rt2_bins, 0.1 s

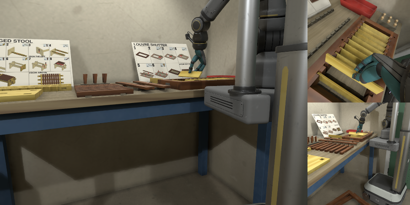R 343 184 871, 21 55 -81, 20 -84 -51, 2, tips 13 33 104, 18 47 105, 3 47 105. Base. Camera -605 500 893, 98 -13 -17, -14 -99 -2

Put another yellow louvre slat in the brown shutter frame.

0 128 128 128 128 128 128 255 128 128 128 128 128 128 128 128 128 128 128 128
